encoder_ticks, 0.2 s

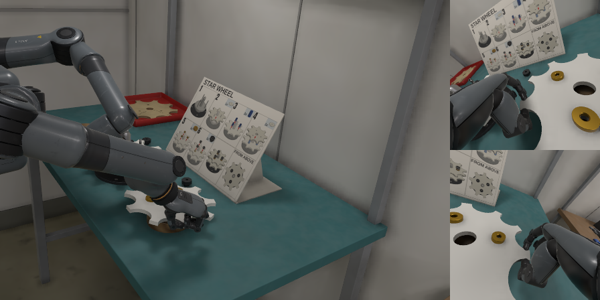R joints 83 136 -113 128 -117 28 -119, 381 -445 911, 12 15 -98, 85 -53 2, 6, tips 17 30 106, 25 61 110, 6 44 67, -13 40 59. L joints 107 4 -92 86 -115 81 -50, 410 -214 912, 8 -17 -98, -95 -30 -3, 6, tips 17 -30 106, 25 -61 110, 6 -44 67, -13 -40 59. Torso joints 636. Base. Camera -216 -1130 1539, 65 64 -41, 72 -68 9
2987,3600,765,3505,718,2370,692,6,17,30,106,25,61,110,6,44,67,-13,40,59,3261,2097,1001,3027,739,2973,1482,6,17,-30,106,25,-61,110,6,-44,67,-13,-40,59,636,0,0,2048

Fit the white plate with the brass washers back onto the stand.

2981,3612,845,3505,825,2418,618,0,20,49,98,23,40,96,6,44,65,-13,41,58,3289,2145,1032,3039,770,2982,1435,0,20,-49,98,23,-39,94,6,-44,64,-13,-41,58,637,0,0,2048
